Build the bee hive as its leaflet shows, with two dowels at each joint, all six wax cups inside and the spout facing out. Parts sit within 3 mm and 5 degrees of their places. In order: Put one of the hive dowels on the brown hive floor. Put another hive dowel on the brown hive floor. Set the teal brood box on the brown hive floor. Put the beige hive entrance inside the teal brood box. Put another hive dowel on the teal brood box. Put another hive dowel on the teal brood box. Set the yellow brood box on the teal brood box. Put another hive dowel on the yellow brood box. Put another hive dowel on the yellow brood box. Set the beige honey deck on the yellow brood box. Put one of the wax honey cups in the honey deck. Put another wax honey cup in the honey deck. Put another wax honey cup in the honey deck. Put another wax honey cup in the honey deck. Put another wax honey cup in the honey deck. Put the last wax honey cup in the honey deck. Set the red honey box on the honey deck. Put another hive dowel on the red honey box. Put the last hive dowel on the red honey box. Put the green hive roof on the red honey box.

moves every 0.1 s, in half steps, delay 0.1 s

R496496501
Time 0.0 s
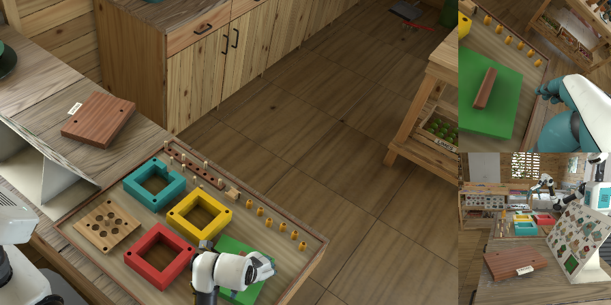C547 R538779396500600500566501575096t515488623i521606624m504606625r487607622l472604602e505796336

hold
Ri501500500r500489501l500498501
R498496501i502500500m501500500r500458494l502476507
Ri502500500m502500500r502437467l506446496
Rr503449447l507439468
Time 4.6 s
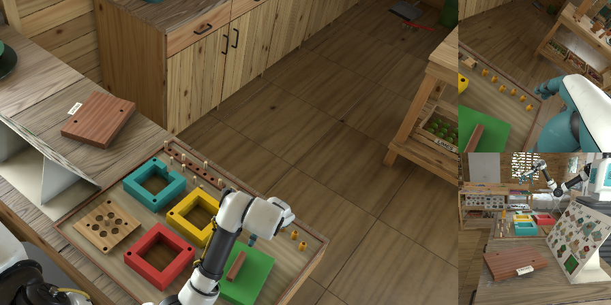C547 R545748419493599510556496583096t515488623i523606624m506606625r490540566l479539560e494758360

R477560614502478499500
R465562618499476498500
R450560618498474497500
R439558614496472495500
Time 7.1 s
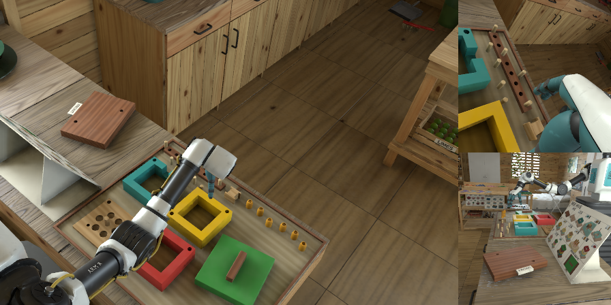C547 R514780479500600499504501600096t515491624i523601625m506603625r490540566l479539560e464751399

R569496422500526500500t500511500i501489500m500488500
R573498420500530500500t500512500i500488500m500488500
R576498417500534500500t500513500i500488500m500488500
R575496416500534500500t500512500i500488500m500488500
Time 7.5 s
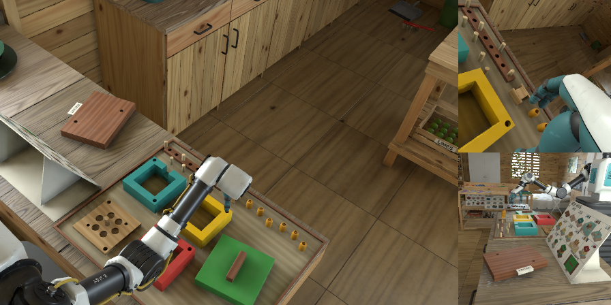C547 R529781462500600500523500597062t515508624i524583625m506586625r490540566l479539560e470758390

R575496413500536500500t500510500i500489500m500488500
R573496414500536500500t500509500i500495500m501490500
R573496414499536498500t500502500i500497500m501495500
R575494416499536498500t500503500m500497500
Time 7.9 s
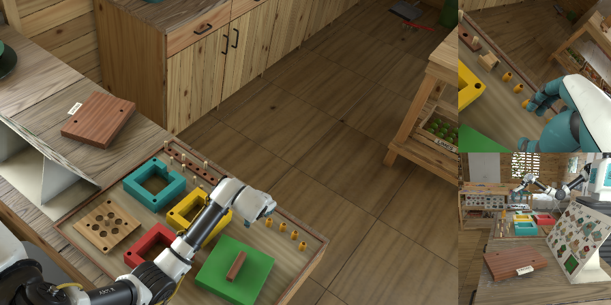C547 R545781445500600500547500589035t515521625i524570625m506571625r490540566l479539560e478762378

R575494416500534500500i500498500
R571494418500532500500t501509498i499495499m500495498r500500498l500500498
R565498420497528500500t500503499i500498499m500498499r500500499l500500499
R558498427499524498500t500501500i500501500m500501500
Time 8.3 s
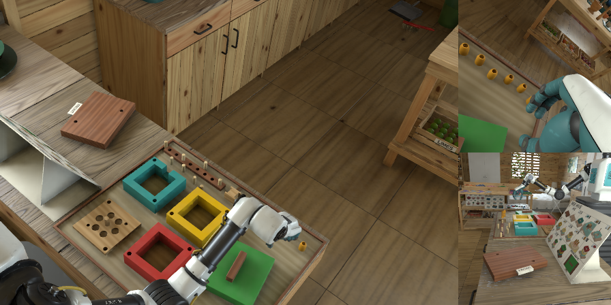C547 R561780427500600500567500574028t515525624i524567625m506568625r490540566l479539560e486763367

R550496436500518500500r500500501l501500501
R529496462500510500500
Rt500499500
R496496501
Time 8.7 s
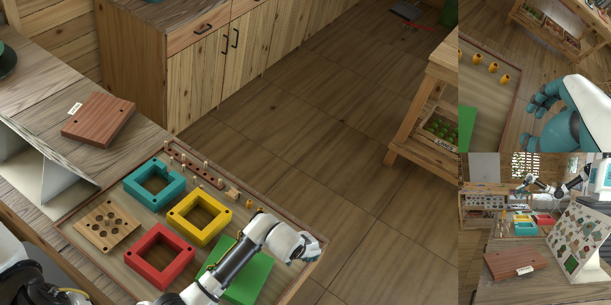C547 R572780414499600500576500565027t515526624i524568625m506568625r490540566l479539559e491761359

hold
hold
B500501503
B501506511
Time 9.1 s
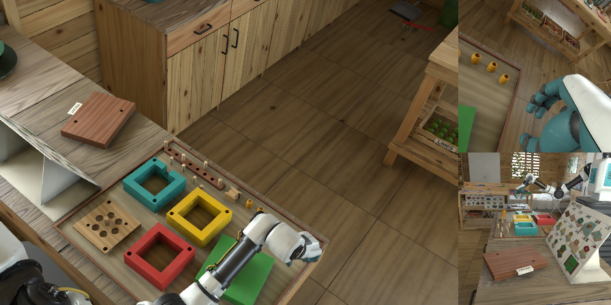C547 R572780414500600500576500565028t515525624i524568625m506569625r490540566l479539560e491761359

B503512523
B504518535
B505524546
B506529556
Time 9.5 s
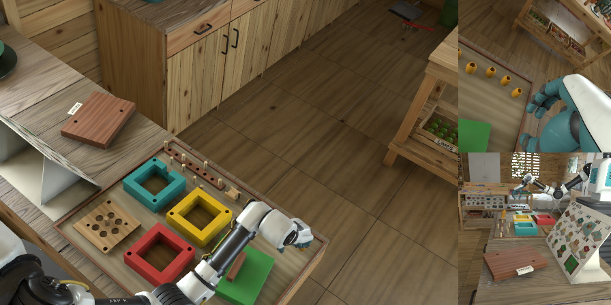C547 R565780429500600500572500569028t515525624i524568625m506569625r490540566l479539560e488761370

B506533564
B507536571
B507538575
B507539577
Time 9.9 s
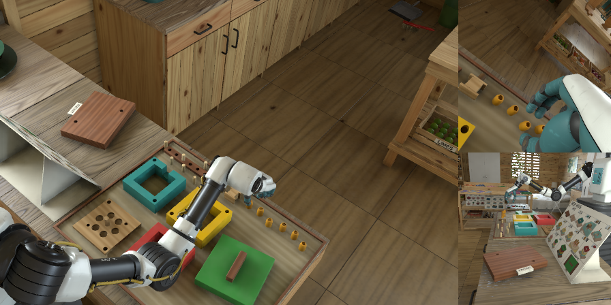C547 R540780471500600500558500582028t515525624i524568625m506569625r490540566l479539560e476761398

B506538575
B506538574
B507536570
B506532563
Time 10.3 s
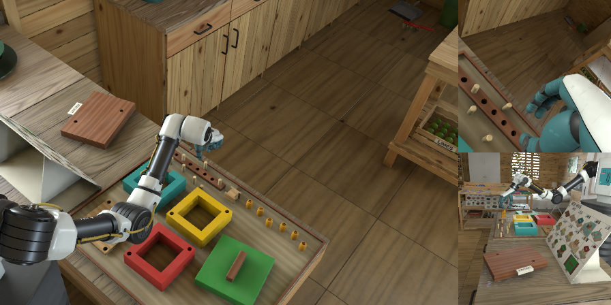C547 R500780514500600499537501593028t515525624i524568625m506569625r490540566l479539560e455761427

B505528555
B505523545
B504517535
B502511523
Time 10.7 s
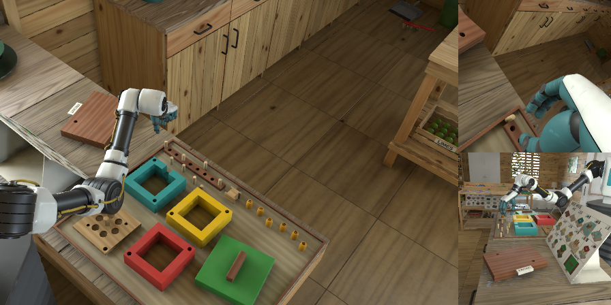C547 R464780539500600499521500598028t515525624i524568625m506569625r490540566l479539560e435761446

B501506510
hold
hold
hold
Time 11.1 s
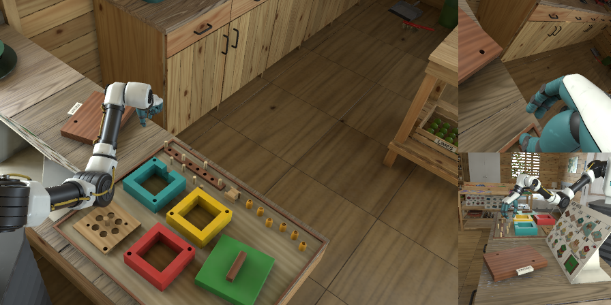C547 R455780544500600500517500599028t515525624i524568625m506569625r490540566l479539560e430761450

hold
hold
R537496487500506500500
R582498474500514500500
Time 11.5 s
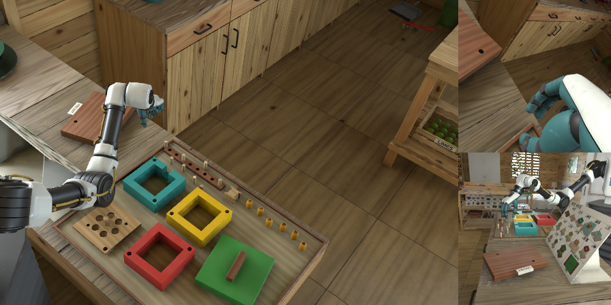C547 R456780544500600500517500599028t515525624i524568625m506569625r490540566l479539560e429761450

R602504469500520500500
R590510472500522500500
R578528471500522500500
R568544471500522498500
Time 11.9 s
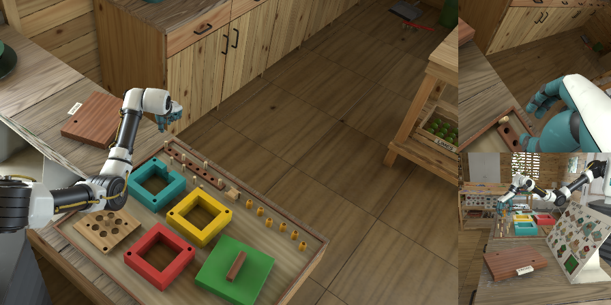C547 R474782539500600499529501596028t515525624i524568625m506569625r490540566l479539560e440759446

R554558476500520498500
R543562483500518498500
R527554490500512500500
R512540495
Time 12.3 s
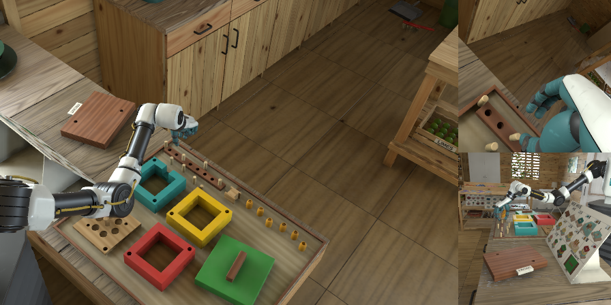C547 R486794534500600499542501591028t515525624i524568625m506569625r490540566l479539560e443760441

R502520496
hold
hold
hold
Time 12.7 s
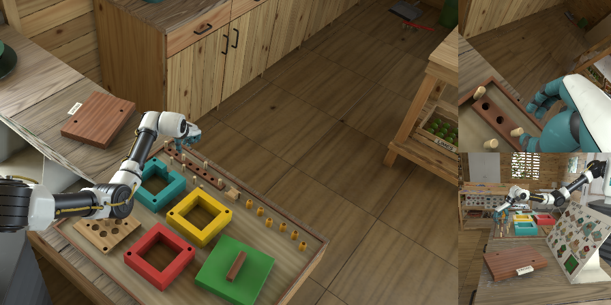C547 R488800534499600499544501590028t515525624i524568625m506569625r490540566l479539560e443761441

hold
hold
R498494500
hold
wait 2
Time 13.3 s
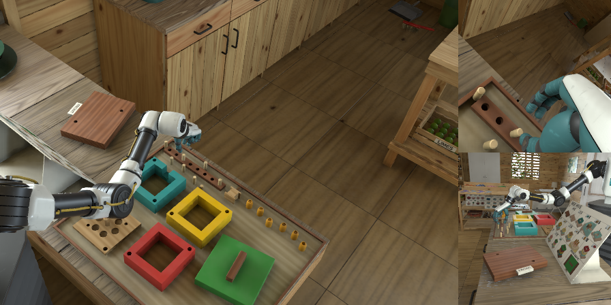C547 R488800534500600499544501590028t515525624i524568625m506569625r490540566l479539560e443761441

R498514494
R501530492
R501540492
R500534496
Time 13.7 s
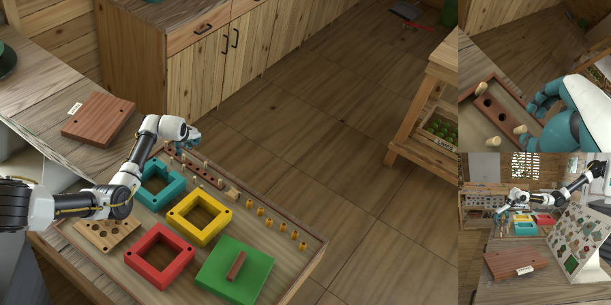C547 R489804533500600499544501590028t515525624i524568625m506569625r490540566l479539560e443762441

R498528498
R498518498502502498500
R498508496
hold
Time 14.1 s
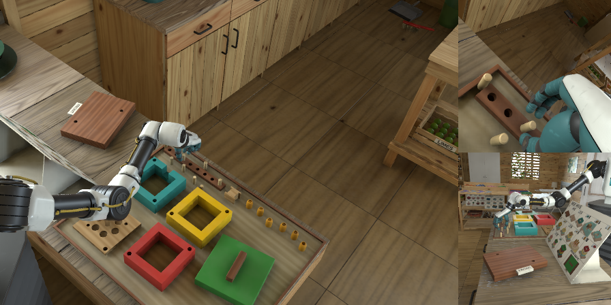C547 R489810533500600500545500589028t515525624i524568625m506569625r490540566l479539560e441763441

hold
Rt500504500i500496500m500496500
hold
Rt500504500i500495500m500496500
Rt500503500i500495500m500496500
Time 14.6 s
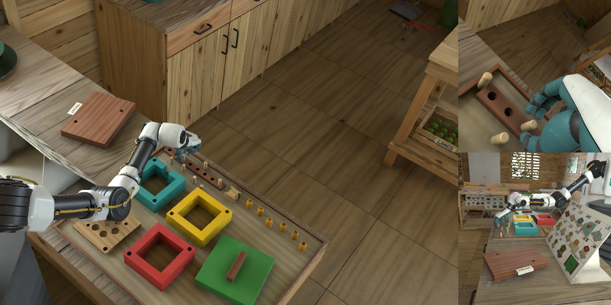C547 R489810533500600500545500589023t515528624i524565625m506566625r490540566l479539560e441763440

Rt500503500i500495500m500496500
Rt500503500i500495500m500496500
Rt500503500i500495500m500495500
Rt500503500i500495500m500495500
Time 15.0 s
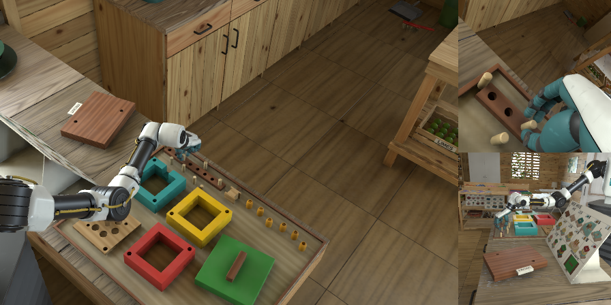C547 R489810533500600500545500589014t515531624i524559625m506561625r490540566l479539560e441763440

Rt499503500i500495500m500495500
Rt499498500i500495500m500495500
Ri500495500m500495500
R498490498t500504499i499499499m500500499
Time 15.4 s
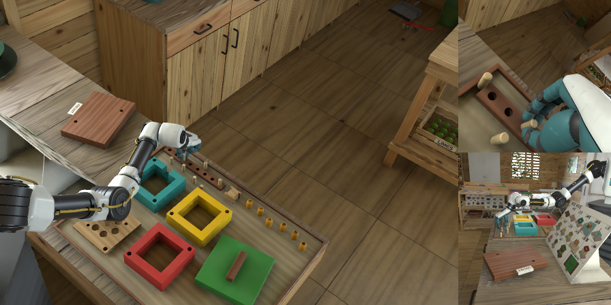C547 R489810533500600500545500589006t515533624i524554626m506556625r490540566l479539560e441763440

R498482498t501511498i499498499m500500499r500500498l500500498
R500470498t501509498i499500499m500501499r500500497
R500460496i499497498m500498499l500500497
R503442492500498500500i499496498m500496498r500500497
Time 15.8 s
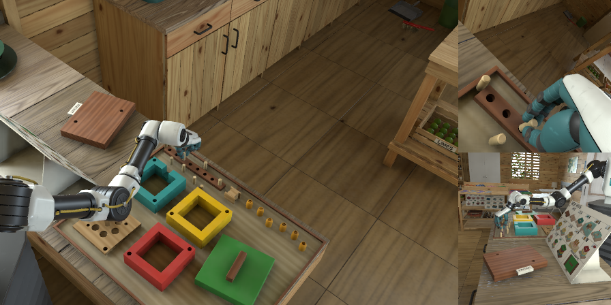C547 R489808533500600500545500589004t515536624i524553626m506556625r490540565l479539558e442763440

R507430482500494500500t501506498i499495498m500495498r500500497l501501498
R525436458500488500500r500500497l501501498
R541452433500482500500t501508498r500500497l501501498
R545472427500480502500t501509497i499495498l500500498
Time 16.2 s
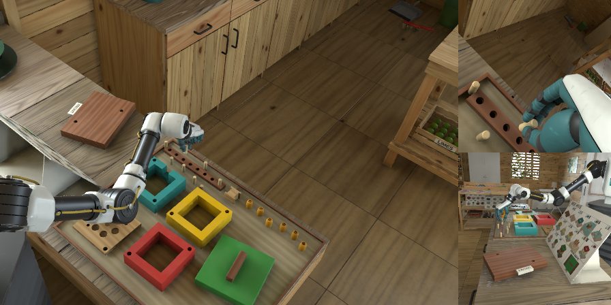C547 R492796529501600500541500591004t515535624i523553625m507555625r490540561l479540555e448761435

R538484438500484502500t501510497m499495498r500501497l500500498
R521492463l500500498
Rr500501498l500501498
R496496500
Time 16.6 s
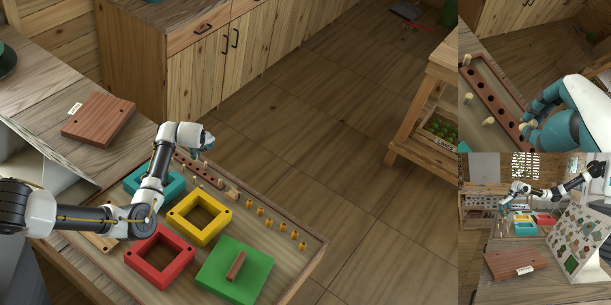C547 R500792517500600500532500595003t516536624i524552625m506555625r490541558l479540553e461757422

Rr500501499l500501499
hold
hold
Rr499501499
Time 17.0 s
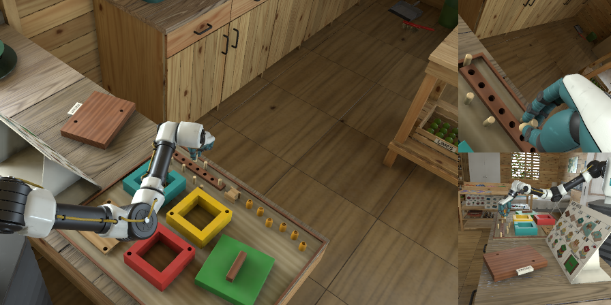C547 R500792517500600500532500595003t516536624i524552625m506555625r490542557l478541551e461757422

R498496496
hold
R498496498
hold
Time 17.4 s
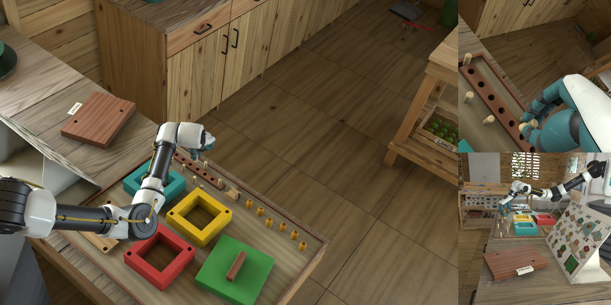C547 R500792517500600500532500595003t516536624i524552625m506555625r490542556l478542551e461757422

hold
B499499503
B498498510
B496495520
Rt500509498i499496499r500501500 B493492530
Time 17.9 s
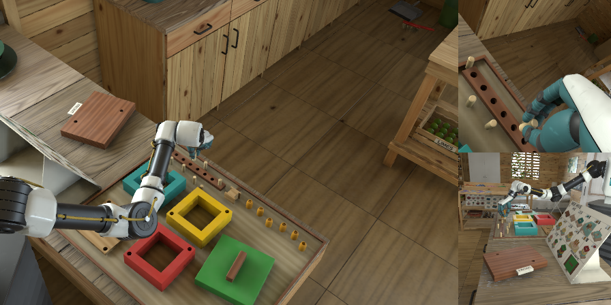C547 R498792520500600500530500596003t516536624i524552625m506555625r490542556l478542551e461757423

B491489540
B489487549
B487485557
B485483565
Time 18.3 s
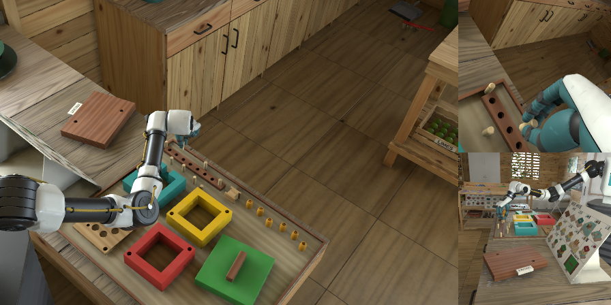C547 R485793533500600500517500599003t515536624i524553625m506555625r490543556l478542551e461757431

B485481570
B484480575
B483479577
B483478579
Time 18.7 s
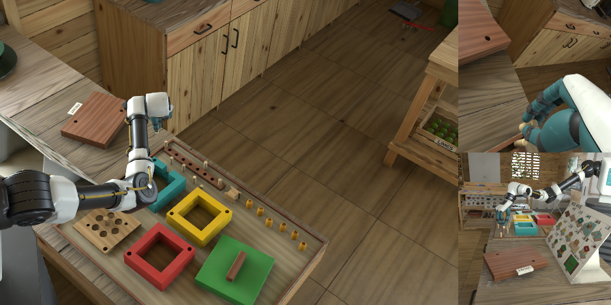C547 R460792551500600500495500600003t515536624i524552625m506555625r490543556l478542551e459757446

B483479579
B483479578
B484480574
Rt499509497m500494497 B485481571
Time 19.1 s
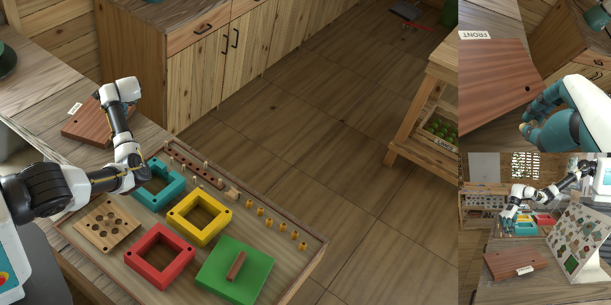C547 R429792564500600500472500596003t515536624i524552625m506555625r490543556l478542551e453757462

B486483564
B487485557
B489487550
B491489541
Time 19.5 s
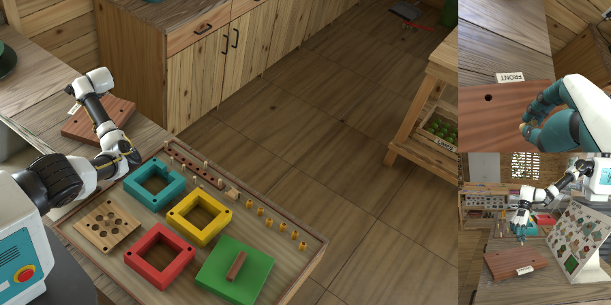C547 R403792569500600500454500589002t515536624i524552625m506555625r490543556l478542551e445757474

B493491532
B495494522
B497497511
hold
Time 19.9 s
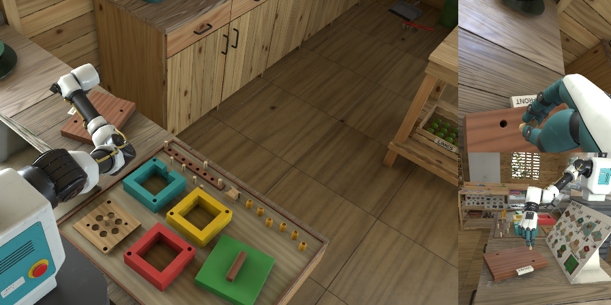C547 R390793570500600500446500584002t515536624i524552625m506555625r490543556l478542551e439757480

hold
hold
hold
hold
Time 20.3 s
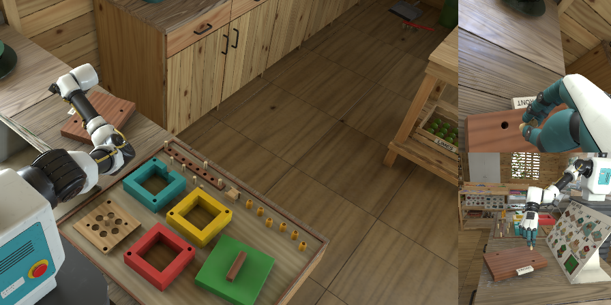C547 R390792570500600500446500584002t515536624i524552625m506555625r490543556l478542551e440757480

hold
hold
hold
R489514495
R479532495
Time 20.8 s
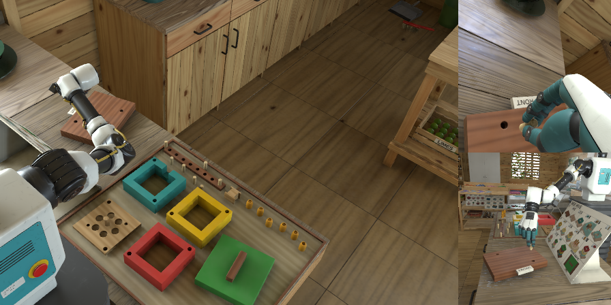C547 R390792570500600500446500584002t515536624i524552625m506555625r490543556l478542551e440757480

R478540496
R486536498
R493530497
R499522496
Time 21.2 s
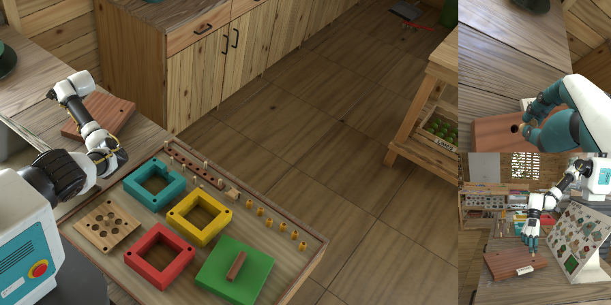C547 R386800570500600499446500584002t515536624i524552625m506555625r490543556l478542551e434760478

R501510494
hold
hold
hold
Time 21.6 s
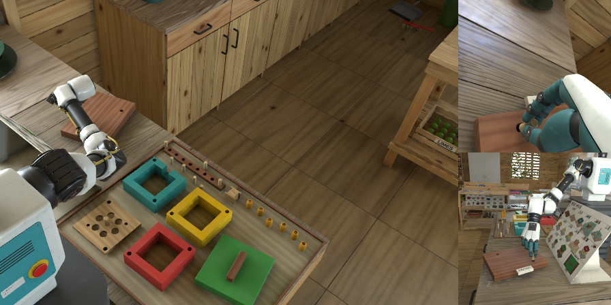C547 R386804570500600500446500584002t515536624i524552625m506555625r490543556l478542551e433762477

R499498498
R497500500
R497504500
R499508498
R499512498
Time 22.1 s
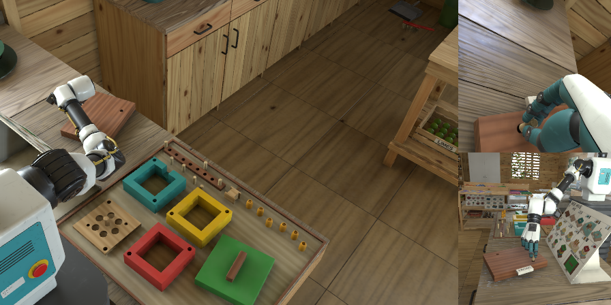C547 R386805570500600499446500584002t515536624i524552625m506555625r490543556l478542551e432762477

R500512497
R500508497
R502506496i499497499
hold
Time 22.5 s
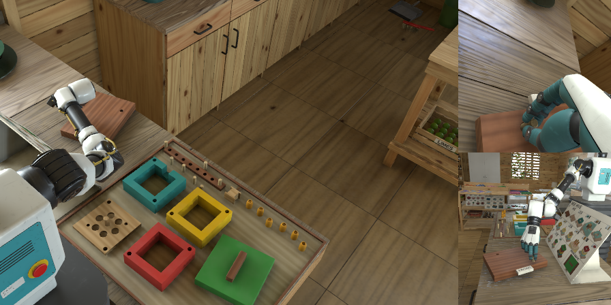C547 R386808570500600500446500584002t515536624i524552625m506555625r490543556l478542551e431762477

R500500497
R500500497
hold
hold
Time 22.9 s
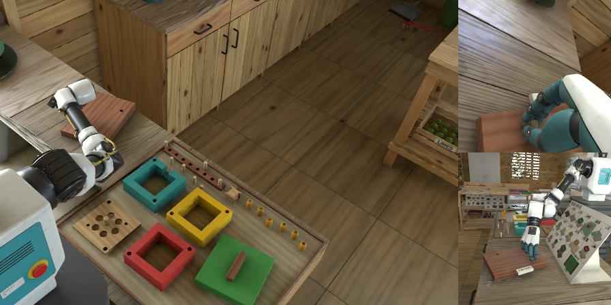C547 R386808570500600500446500584002t515536624i523552625m506555625r490543556l478542551e431763477

Rt500505498i500499499m500497498
Rt499500500i500499500m500499500
Rt500498500i500502500m500502500
Rt500496500i500504500m500504500
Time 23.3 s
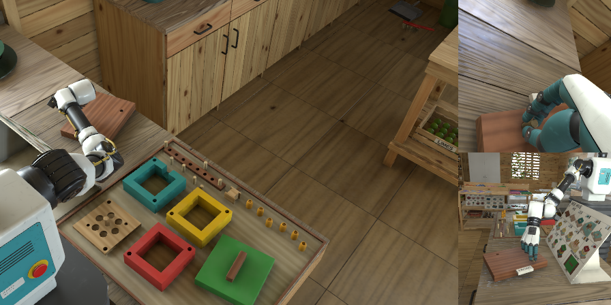C547 R386808570500600500446500584004t515535624i524553625m506555625r490543556l478542551e431763477

Rt500490500i501513500m500512500r500499502l500499501
Rt500489500i500516500m500512500r500500504l500499504
Rt500494500i500511500r500499504l500499503
Rt500499500m500503500r500497504l501499505
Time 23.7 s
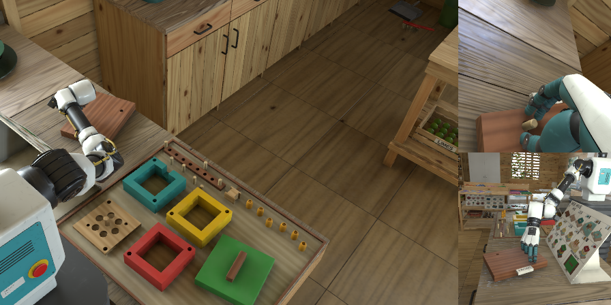C547 R386809570500600500446500584027t515525624i524566625m506567625r490542559l478541554e431763477

Rr500497504
Rl501499504
R500492497r500500502
R500484497r500500502
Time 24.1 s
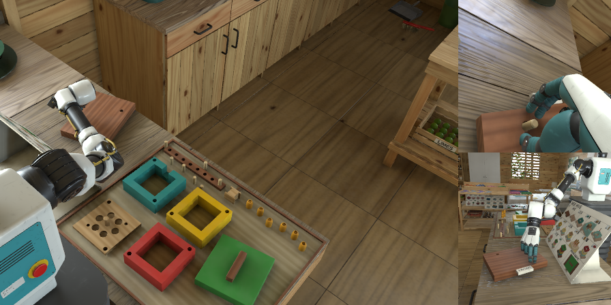C547 R386809570500600500446500584028t515525624i524568625m506569625r490539564l479539558e431763477

R500470497l500500501
R499454498r500501502
R500448497
R500452497
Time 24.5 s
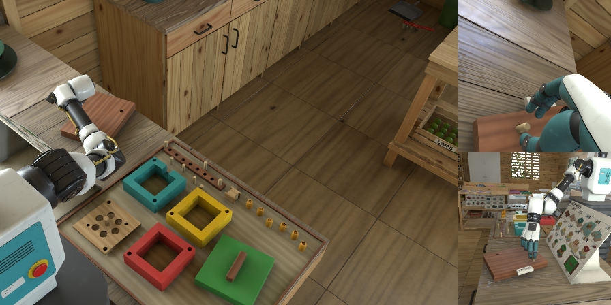C547 R386802570500600500446500584028t515525624i524568625m506569625r490540566l479539559e433761478

R500470497
R500482497
hold
hold
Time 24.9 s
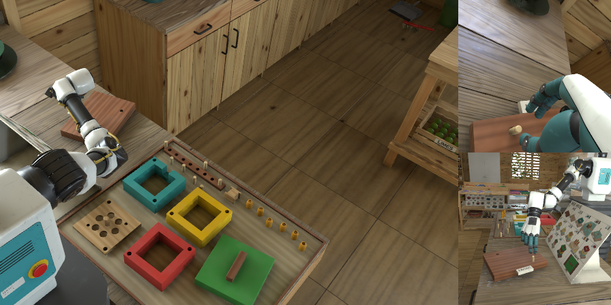C547 R386797570500600500446500584028t515525624i524568625m506569625r490540566l479539560e434760479

hold
B497501495
B490504482
B480508464
B471511449
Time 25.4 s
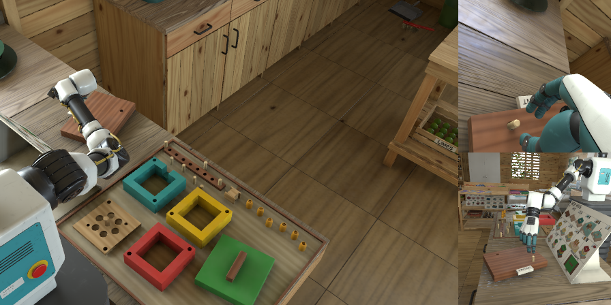C547 R391798570500600499448501586028t515525624i524568625m506569625r490540566l479539560e438760476

B468513443
R503494492 B468513444
B473511453
B482507468
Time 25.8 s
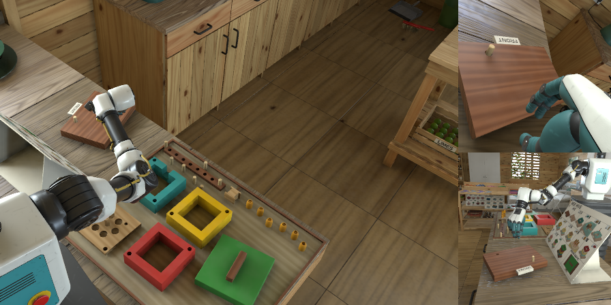C547 R430797553500600500463500593028t515525624i524568625m506569625r490540566l479539560e460760455

B493503486
B493500486
B485498472
B476497456
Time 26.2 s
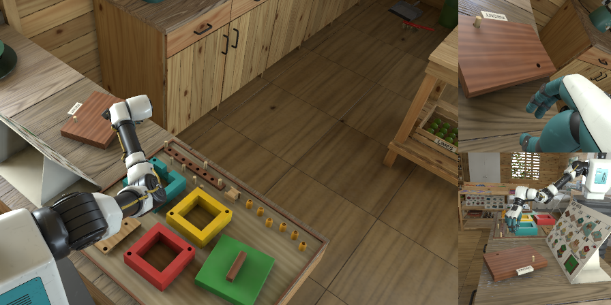C547 R443798547500600499470501595028t515525624i524568625m506569625r490540566l479539560e466760446

B470497446
B468497443
B471497449
B479498463
